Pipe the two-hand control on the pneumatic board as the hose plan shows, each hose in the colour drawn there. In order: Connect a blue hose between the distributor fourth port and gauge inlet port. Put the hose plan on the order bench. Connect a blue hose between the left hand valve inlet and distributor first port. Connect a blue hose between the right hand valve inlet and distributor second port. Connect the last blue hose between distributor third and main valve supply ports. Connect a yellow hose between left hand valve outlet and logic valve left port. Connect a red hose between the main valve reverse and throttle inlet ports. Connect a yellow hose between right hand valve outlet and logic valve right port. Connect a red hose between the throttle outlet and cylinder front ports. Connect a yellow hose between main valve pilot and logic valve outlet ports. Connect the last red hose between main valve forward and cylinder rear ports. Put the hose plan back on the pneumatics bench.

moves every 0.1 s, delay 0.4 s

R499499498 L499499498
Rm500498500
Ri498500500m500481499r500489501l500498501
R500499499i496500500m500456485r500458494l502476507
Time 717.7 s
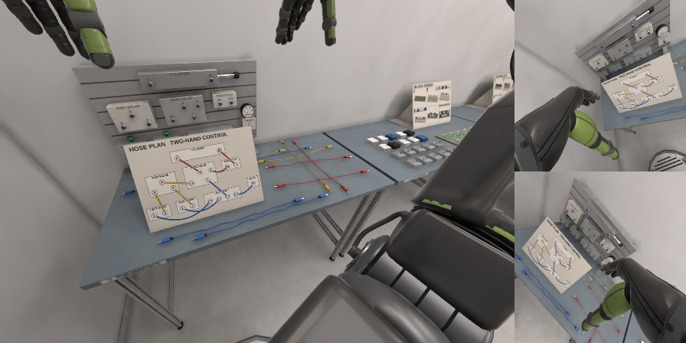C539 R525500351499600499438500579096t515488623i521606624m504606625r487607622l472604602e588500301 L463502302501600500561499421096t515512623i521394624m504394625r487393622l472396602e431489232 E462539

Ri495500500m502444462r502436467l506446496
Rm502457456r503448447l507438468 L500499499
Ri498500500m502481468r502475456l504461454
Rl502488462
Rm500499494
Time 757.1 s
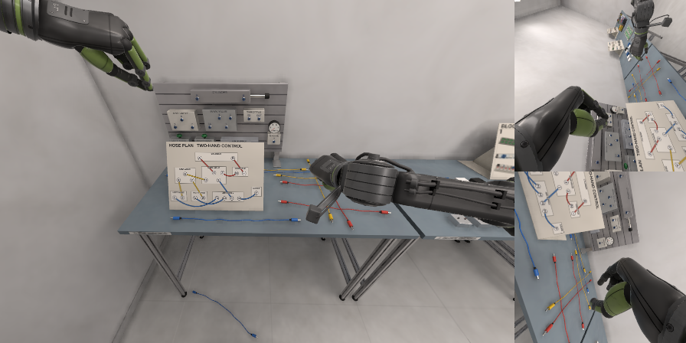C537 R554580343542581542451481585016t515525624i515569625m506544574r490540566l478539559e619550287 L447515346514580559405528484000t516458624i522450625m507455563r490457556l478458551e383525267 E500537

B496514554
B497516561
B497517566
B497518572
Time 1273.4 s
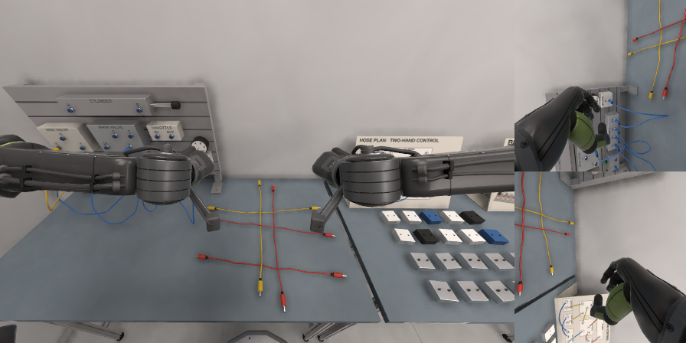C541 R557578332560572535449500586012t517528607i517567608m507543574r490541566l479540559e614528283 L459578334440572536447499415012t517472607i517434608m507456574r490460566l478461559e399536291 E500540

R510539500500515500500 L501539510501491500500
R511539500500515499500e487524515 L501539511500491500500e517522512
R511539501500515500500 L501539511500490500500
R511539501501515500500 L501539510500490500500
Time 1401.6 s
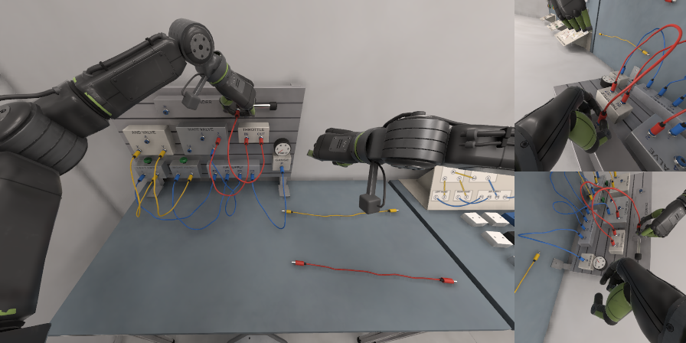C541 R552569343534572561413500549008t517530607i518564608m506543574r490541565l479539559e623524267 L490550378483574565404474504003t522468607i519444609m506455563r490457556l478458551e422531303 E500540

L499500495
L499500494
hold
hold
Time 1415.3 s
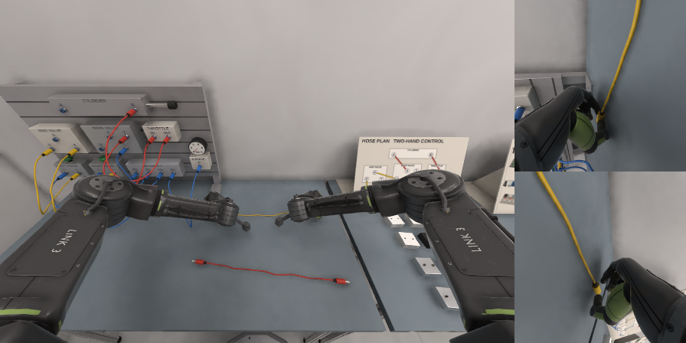C541 R566644359570571504494500600013t517527607i517567608m506543574r490541565l479539559e589563305 L452646359431571509486499401002t518466606i519442608m507456568r490460560l479461554e424568306 E500540

R499502499
R499502499 Lm500499499r499499499l500499499
R500502499
R500501499
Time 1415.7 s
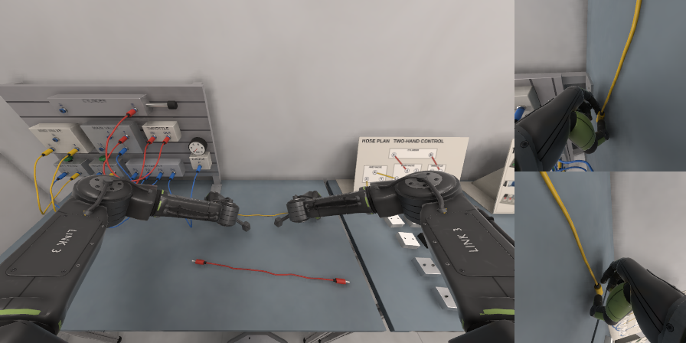C541 R566645359570571504495500600013t517527607i517567608m506543574r490541565l479539559e589564305 L452646359431571509486499401002t518466606i519442608m507456564r490459557l479460552e424568306 E500540

R500499499 L500499499
hold
hold
hold
hold
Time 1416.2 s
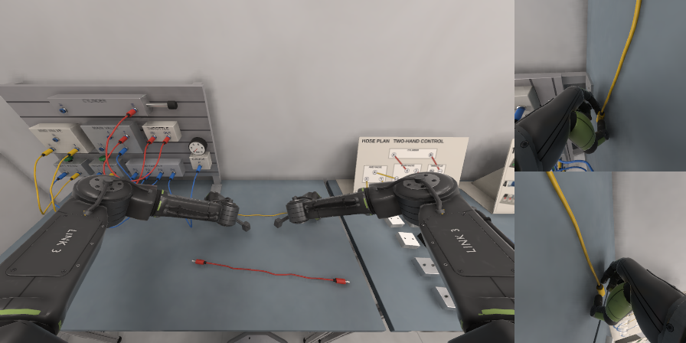C541 R566646359570571504494500600013t517527606i517567608m506543574r490541565l479539559e588565305 L452646360431572509486499401003t518466606i519442608m507455563r490458556l478459551e424568306 E500540

hold
Rt501504500i501496500 Lt500495498i500506497r500499499l500499500
Rt501505500i501495500 Lt500498499i500504498r500499500
Ri501495500 Lm500500501r500500501l500500501
R500500499i500495500 Ll501501501
Ri500495500 Lm500501502l501501501
Rt500501500i501495500
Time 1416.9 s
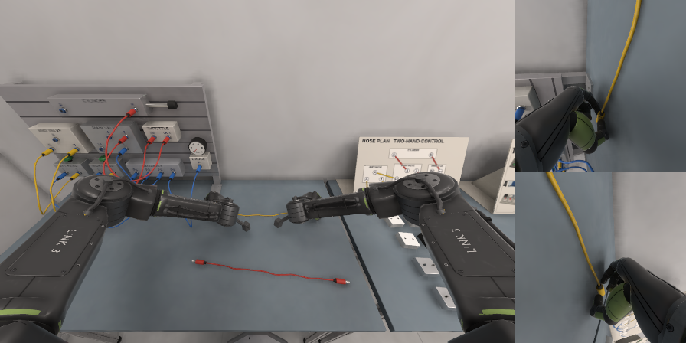C541 R566646359570571504494500600012t517528606i517566608m506543574r490541565l479539559e588565305 L452646359431571509486499401003t518466606i519442608m507455563r490457556l478458551e424568306 E500540

Rt500502500i501495500
Rt500503500i500497500
Rt500501499i500498499
Rt501504497i501495497m500500497r500500498l500501498
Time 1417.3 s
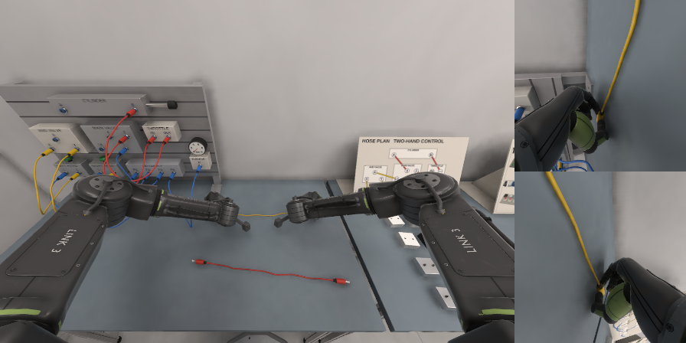C541 R566646359570571504494500600004t518532606i518560608m506543574r490541565l479539559e588565305 L452646359431571509486499401002t518466606i519442608m507455564r490458557l478459552e424568306 E500540

Rt501507496i502493495r500500497l501500497
Rm500500497 Lr500500501
R499498499t500507497i501492496m500500497r500500497l501500497 L500496499i500505498
R499494499m500500497r500500497 L500493499
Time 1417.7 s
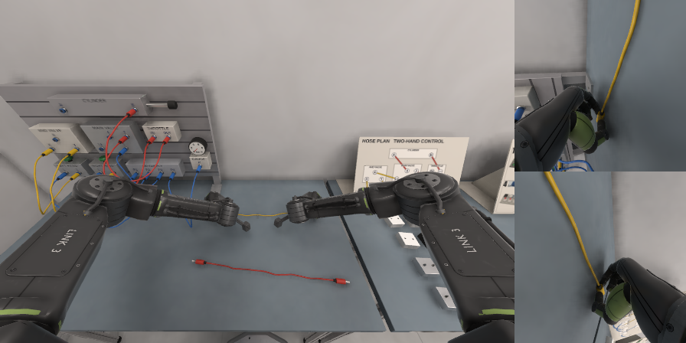C541 R566646359570572504494500600003t517533607i518559608m506543574r490541565l479539559e588565305 L452646359431571509486499401002t518466606i519442608m507456565r490458557l478459552e424568306 E500540

R499490499t500508497i501491496m500500497l500500498 L501490500m500499499r500500499
R499488499t500505498i501493497m500500497r500501497l500500498 L501489499
R499492498t500503499i501495498m500500497l500500498 L501491499
Rm500500497r500501497l500501498
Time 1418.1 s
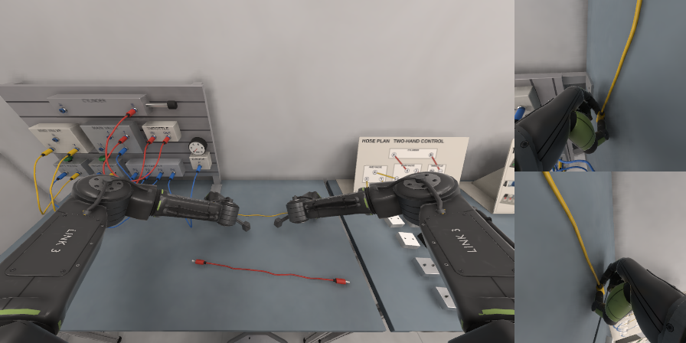C541 R566646359570572504494500600002t518534606i519558608m506543570r490541562l479539556e588565305 L452645359431571509486499401002t518466606i518442608m507456565r490458558l478459552e424567306 E500540

R500498499r500501498
Rm500501498l500501499
hold
R500499499
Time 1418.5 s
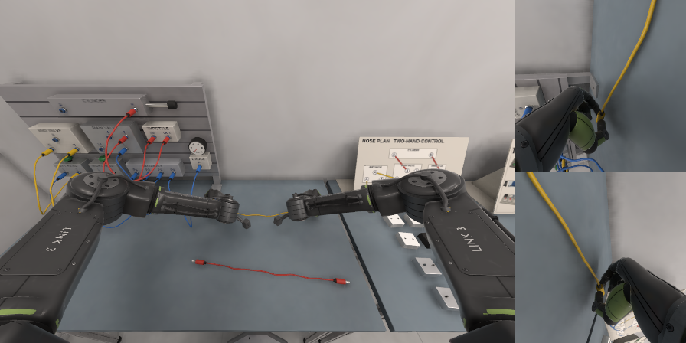C541 R565643359570572504494500600002t518534606i518558608m506543566r490541559l479539553e589563305 L453642359431571509486499401003t518466606i518442608m507455564r490458557l478459552e423566306 E500540

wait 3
R501491499500499500500 L505493498
R503482498500497500500 L509485496500501500500
R506473498501496500500 L514477495501503499500
R505467497500495500500e515477494 L515471493501504499500e501483502
R499461494500492500500 L514466491500507500500
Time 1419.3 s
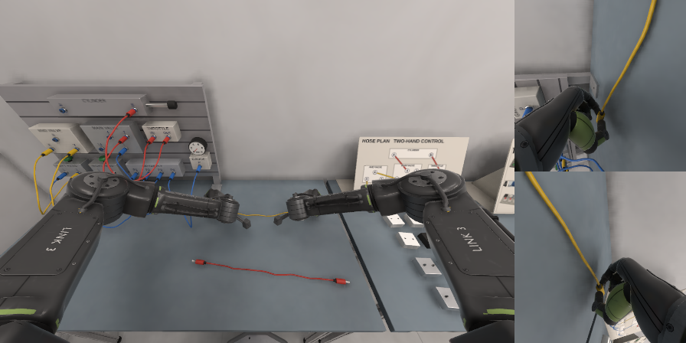C541 R565643359570571504494500600002t518534606i518558608m506544564r490542557l479540552e589563305 L453642359431571509486499401003t518466606i518442608m507455564r490458557l478459552e423566306 E500540

R493460489500489500500 L511462489500510500500
R489461486500488500500i501495497r500501499l500501500e514474490 L508461487500511500500
R487460485500487500500t501505498i501494497m500501499 L508459487500512500500e487473494
R486460485500487499500t501506497i501493496l500501499 L508460488500513500500t499498499i501505497l500500499
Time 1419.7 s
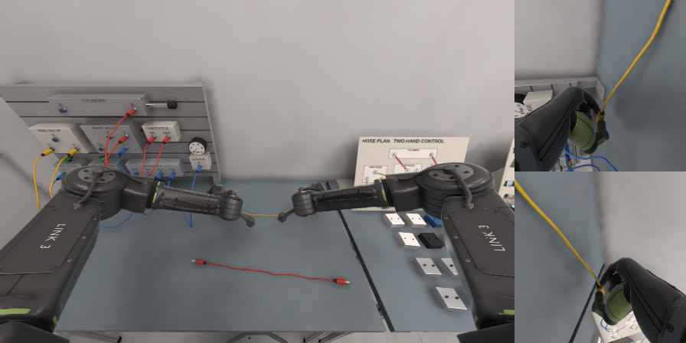C541 R567633358569572508489500599002t518534606i518558608m506544564r490542557l479540552e595556303 L458634358432572512482500402003t518466606i518442608m507455564r490458557l478459552e423561306 E500540

R487459486500487499500t501507497 L508460488500513500500t499497498i501506496r500499499
R487460486500487500500t501508496i502491495e512476486 L508460487499512500500t499498499i501505497e487474491
R487461486500487500500t500507497i501492496 L508460486499512501500
R486461485499486499500t500504498i501495497 L506461485499513501500
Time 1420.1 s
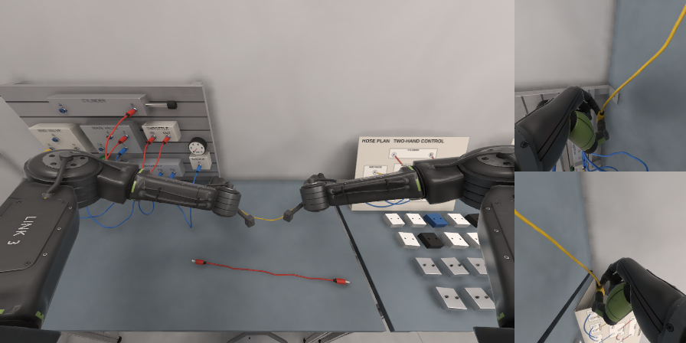C541 R563616354567572520471500596002t518534606i518558608m506544564r490543557l478541552e602544298 L463617354434572523467500406003t518466606i518442608m507455564r490458557l478459552e418550304 E500540

R485463483498485498500t500503498 L503463483498513502500
R483463481498485498500t500504498 L502461481498513503500t500497498e485476482
R483463481498485498500t500503498e506479483 L503461480498514503500
R484463481497484498500t500504498 L503462480497514503500t500498499
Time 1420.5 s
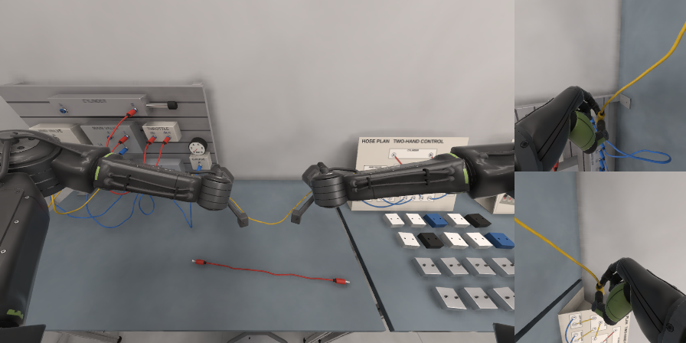C541 R557599349562571534453499588003t518534606i518558608m506545563r490543556l478542551e607535292 L467601349440572535449500414003t517467606i518442608m507455564r490457556l478459551e412539300 E500540

R484462482498484498500 L502461482497513503500
R484464482498485498500 L502462483497513503500
R485464482498485497500t500503499 L502462483497513503500t500497498i501506497
R485463482497485497500m500500501l500500501e503483484 L502462482497514503500i501505497e487485479
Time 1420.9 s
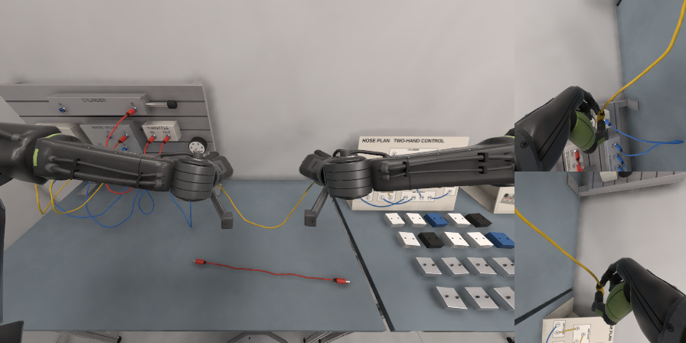C541 R551585343556570544436503577003t518534606i518558608m506545563r490543556l478542551e611526285 L469586343444571544435496424003t517466606i518442608m507455564r490457556l478459551e405529293 E500540

R484464483497485498500t500504498 L502463482498514503500t500498499
R485466484498486498500t500505498i501494497 L502465483498512502500t500497499i501506497m500500499
R488470486498487498500t500503499i501496498 L501470486498510502500t500496498i502507496l500499500
R491477489499490499500m500500499 L501476490498508502500t500495497i502508496
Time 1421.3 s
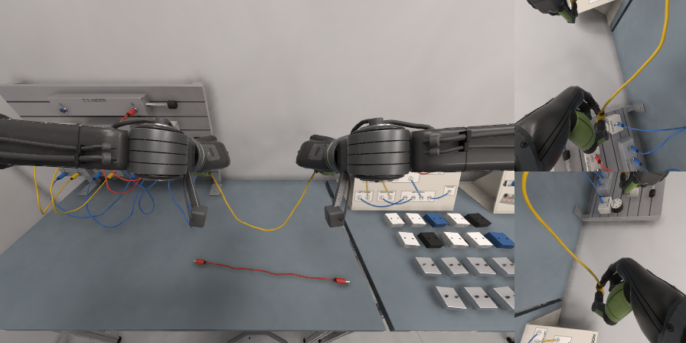C541 R543568335546570555419508558003t518534606i518558608m506545563r490543556l478542551e614519278 L470568335452570552420489441003t518466606i518442608m507455564r490457556l478459551e399522284 E500540

R494484492499494499500t500503498 L501484493498506501500t500498498i501505497
R497492496499497500500 L501492496499503501500
L500496498
R500499499
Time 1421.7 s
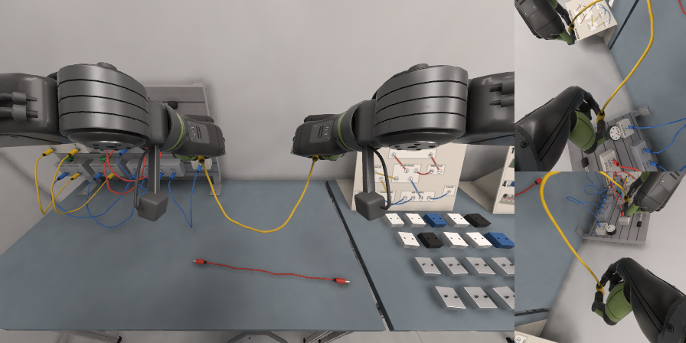C541 R537555330537570561410512541003t518534606i518558608m506545564r490543556l478542552e615514273 L472555329459570558412485456003t518467606i518442608m507455563r490457556l478459551e395518277 E500540

hold
hold
hold
B500501500
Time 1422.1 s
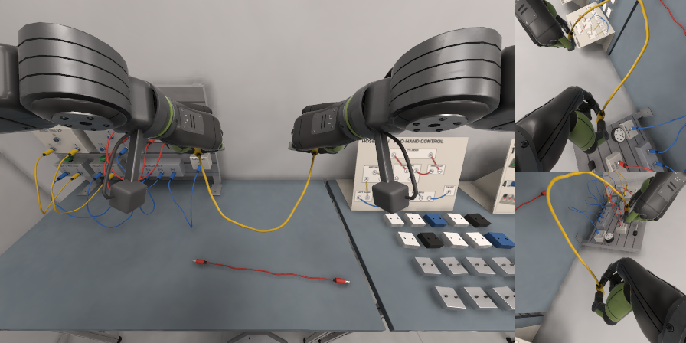C541 R535550327532571563407514533003t518534606i519558608m506545563r490543556l478542552e615513272 L472550327462570560409482463003t518466606i519442608m507455563r490457556l478458551e394517275 E500540

B500506500
B500513500
B500521500
B500528500
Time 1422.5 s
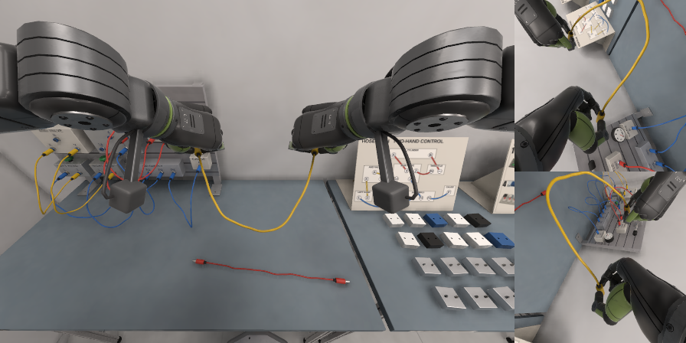C541 R535550327533571563407514533003t518534606i519558608m506545563r490543556l478542552e615513272 L472550327462570560409482463003t518466606i519442608m507455563r490457556l478458551e394517275 E500540

B500535500
B500541500
B500547500
B500551500
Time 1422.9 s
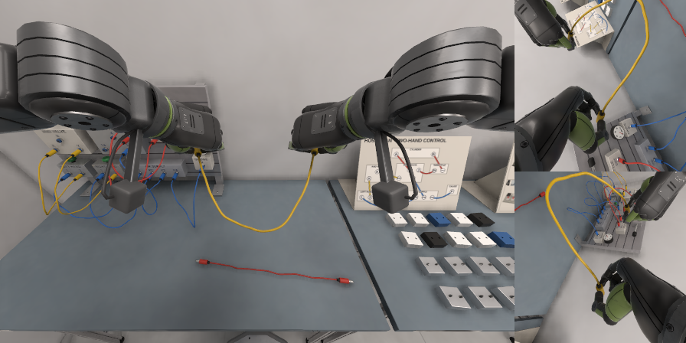C541 R534550327532571563407513533003t518534606i519558608m506545563r490543556l478542552e613513272 L472550327461570560409482463003t518466606i519442608m507455563r490457556l478458551e392517275 E500540

B500556500
B499559500
B499562500
B500564500
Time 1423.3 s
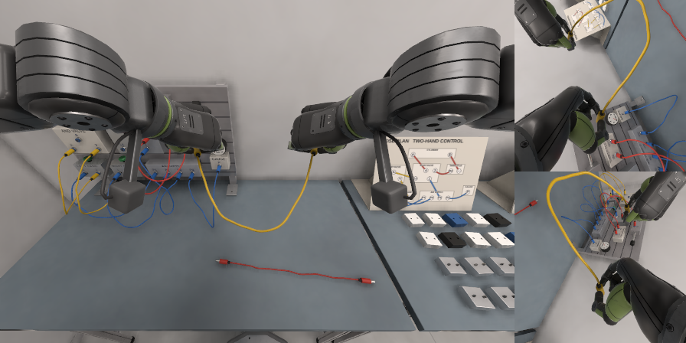C541 R534550327532571563407513533003t518534606i519558608m506545563r490543556l478542552e614513272 L472550327462570560409482463003t518466606i519442608m507455563r490457556l478458551e393517275 E500540

B500566500
B500565500
B500565500
B500563500
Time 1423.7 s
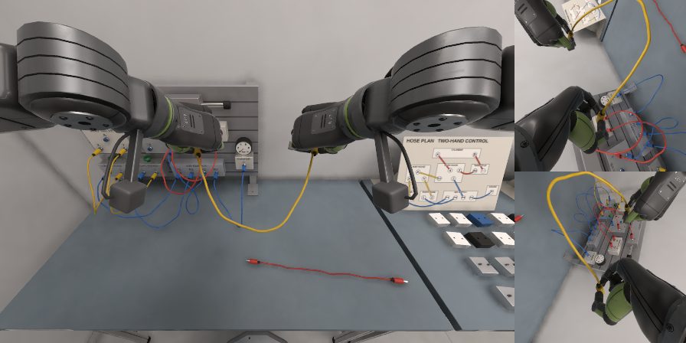C541 R535550327532571563407513533003t518534606i519558608m506545563r490543556l478542552e614513271 L472550327462570560409482463003t518466606i519442608m507455563r490457556l478458551e394517275 E500540

B500561500
L501499498 B500557500
B499554500
B499549500
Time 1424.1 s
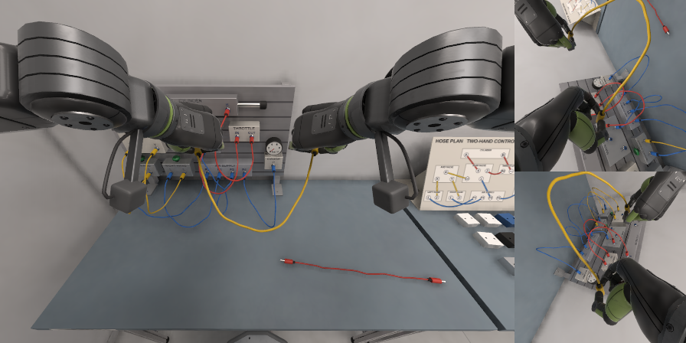C541 R535550327533571563407514533003t518534606i519558608m506545563r490543556l478542552e615513272 L472550327462570560409482463003t518466606i519442608m507455563r490457556l478458551e394517275 E500540

B500543500
B500537500
B500531500
B500524500
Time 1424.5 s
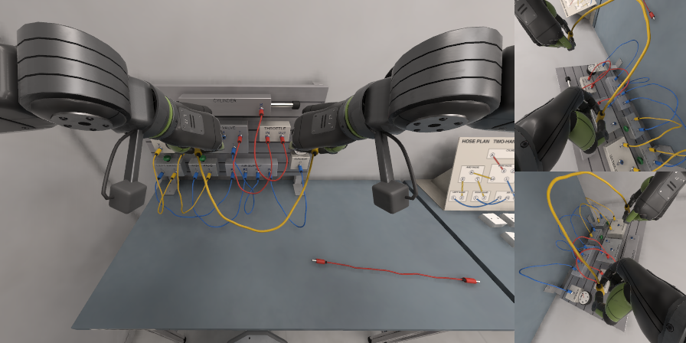C541 R535550327533571563407514533003t518534606i519558608m506545563r490543556l478542552e615513271 L472550327462570560409482463003t518466606i519442608m507455563r490457556l478458551e395517275 E500540

B500516500
B500509500
hold
hold
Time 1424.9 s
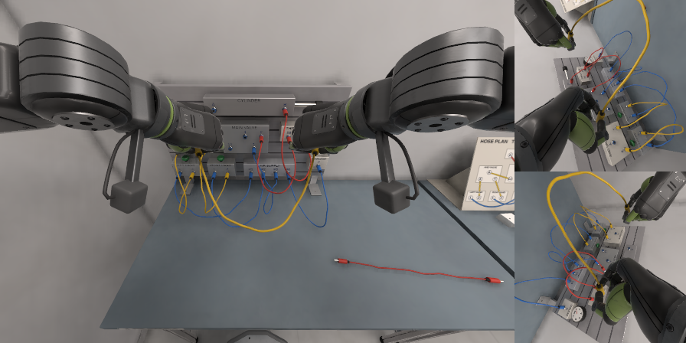C541 R535550327533571563407514533003t518534606i519558608m506545563r490543556l478542552e616514271 L472550327462570560409482463003t518466606i519442608m507455563r490457556l478458551e395517276 E500540

hold
hold
hold
R493501501500499500500 L495500500
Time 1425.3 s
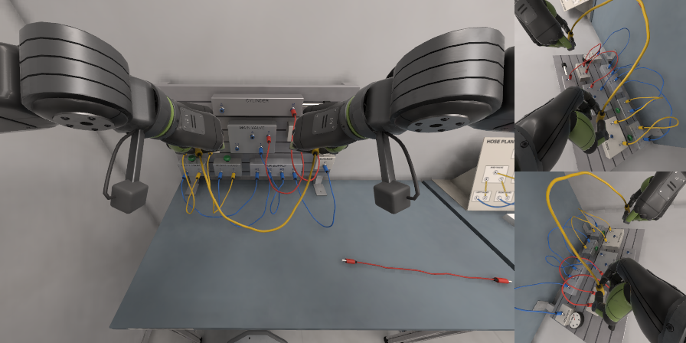C541 R535550327533571563407514533003t518534606i519558608m506545563r490543556l478542552e616514271 L473550327462570560409482463003t518466606i519442608m507455563r490457556l478458551e395517276 E500540

R488503503500497500500 L493500501500501500500
R482506505500496499500 L490501503
R477507506500495499500 L488502504500501500500
R473509507500494499500 L486503504500502500500
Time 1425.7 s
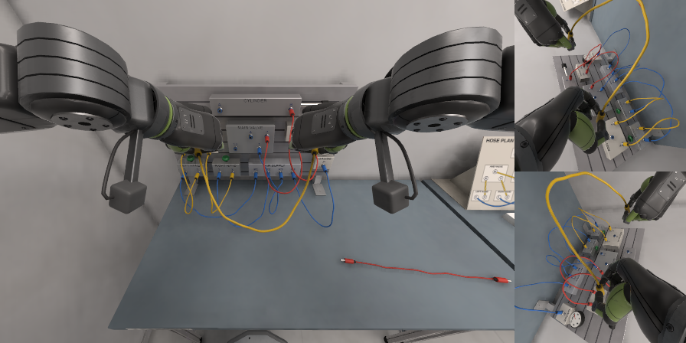C541 R535550327532571563407513533003t518534606i519558608m506545563r490543556l478542552e614513272 L472550327462570560409482463003t518466606i519442608m507455563r490457556l478458551e394517275 E500540

R471509508500494499500 L485503504500502500500
R471510508500493499500e478497518 L485503504500502500500
R471510508500493500500 L485503505500502500500
R472510508500493500500i501495497m500500501 L486503505500502500500
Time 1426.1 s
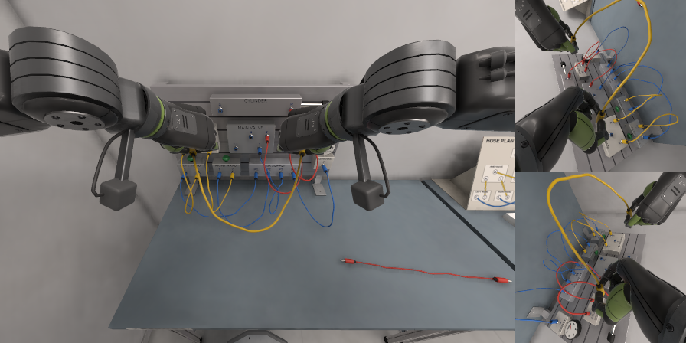C541 R528553330530571564405515528003t518534606i519558608m506545563r490543556l478542552e609512277 L468551328462570560409482464003t518466606i519442608m507455563r490457556l478458551e391520274 E500540

R472509509501494499500t500503499 L486503504500502500500
R471510509501494499500 L486503504500502500500
R472511509500493500500 L485503504500502500500
R477514513500494500500e481506514 L485503505500502500500
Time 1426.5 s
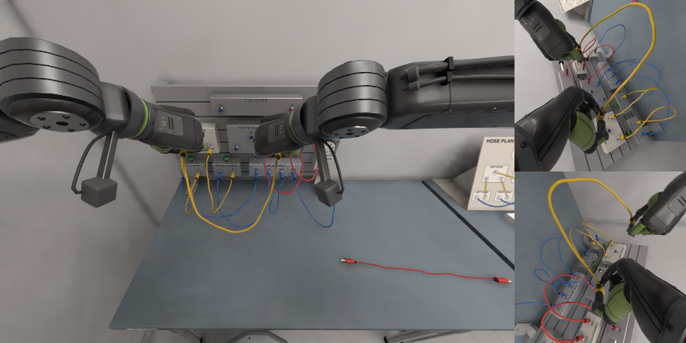C541 R515557334525571566403516519003t518534606i519558608m506545563r490543556l478542552e601511285 L462552331464570561407482467003t518466606i519442608m507455563r490457556l478458551e386525270 E500540

R483516518500496500500 L486503505500502500500
R486518520500497500500 L487503505500502500500
R487519521500497500500t501505498i501494497m500500499l501500500 L487504505500502501500
R486518521501497501500t501504498i501495497 L488505506500502501500
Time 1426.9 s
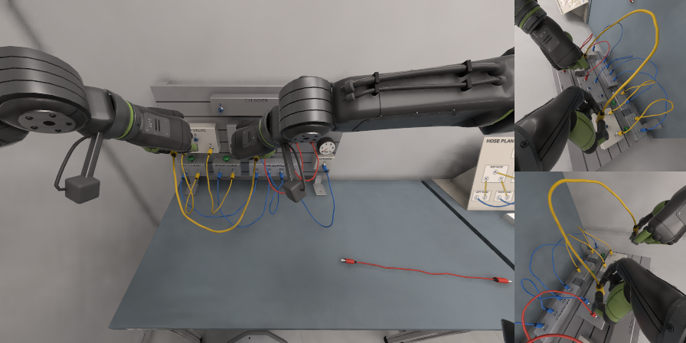C541 R502562338519570568402517510003t518534606i519558608m506545564r490543556l478542552e591513292 L456554333466571562406482470003t518466606i519442608m507455563r490457556l478458551e382530266 E500540

R486518521501497501500t500503499 L490506507500502500500
R487518521501497500500 L491507508500502500500
R487518521500497500500i500496498 L490507508500502500500
R490516523t500504498i500495497 L490507508500502500500
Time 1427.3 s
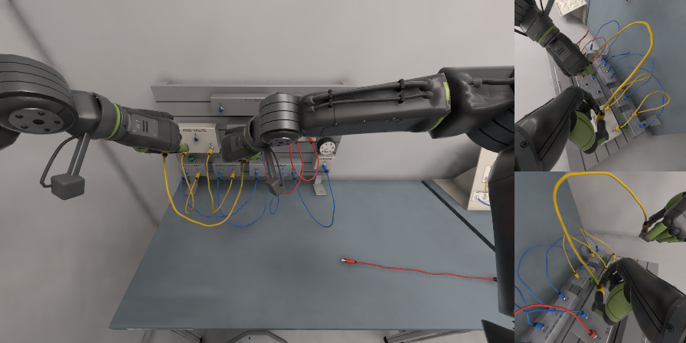C541 R495570347516571569402518504003t518534606i519558608m506545564r490543556l478542552e583517298 L449556336468571563406482473003t518466606i519442608m507455563r490457556l478458551e379534263 E500540

R493514525499499501500i500496498 L490507508500502500500
R496511525498499501500i501495497e487512507 L492506507501502500500
R498509523498499500500t500503499i501496498 L493505506501502500500
R499506517 L495503504
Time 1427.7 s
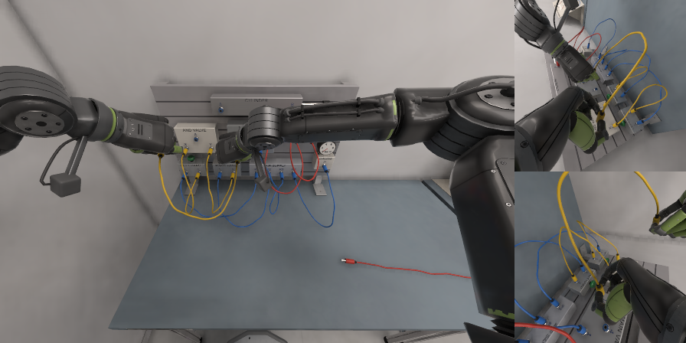C541 R489577355514570570402518501003t518533606i519558608m506545563r490543556l478542551e577524304 L445559339470571564405482475003t518466606i519442608m507455563r490457556l478458551e377538260 E500540

R499504510t500504498i501495497 L496502502500501500500
R500501504500500501500 Le500497499
Rm500500501
Rt500503499i501496498 L502498499
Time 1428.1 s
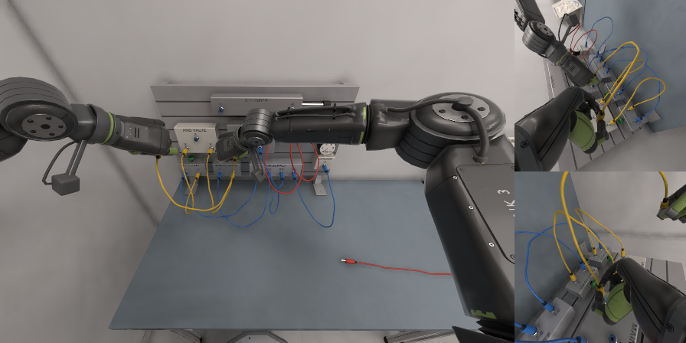C541 R486583366512572568402518499003t518534606i518558608m506545563r490543556l478542551e571529307 L441562343472570565404482478003t518466606i519442608m507455563r490457556l478458551e376540259 E500540

hold
hold
hold
R502498499 L502498498t499498499m500500501
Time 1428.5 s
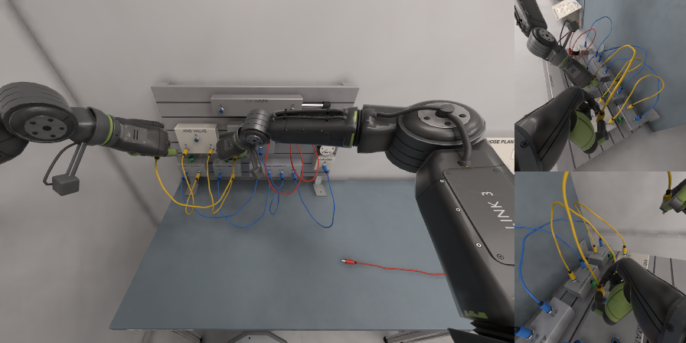C541 R485586371512573568402517498003t518533606i518558608m506545563r490543556l478542551e570532308 L439564344473570566404482479003t518466606i519442608m507455563r490457556l478458551e376541258 E500540

R503498499
hold
L502498499
hold
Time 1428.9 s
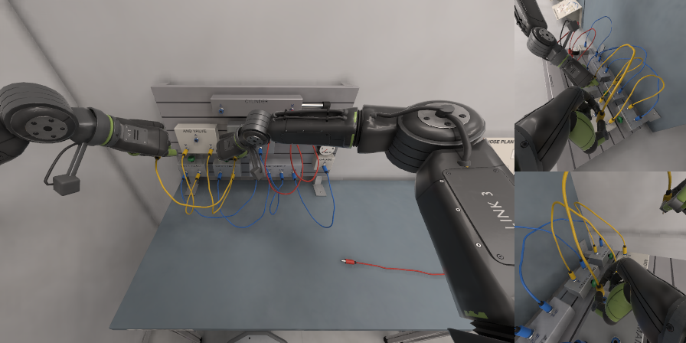C541 R485586371512573568402517498003t518533606i519558608m506545564r490543556l478542551e570532308 L439564344473571565404482479003t518466606i519442608m507455563r490457556l478458551e376541258 E500540

hold
R501499499
R501499500499499500500
R500499502
R500499504
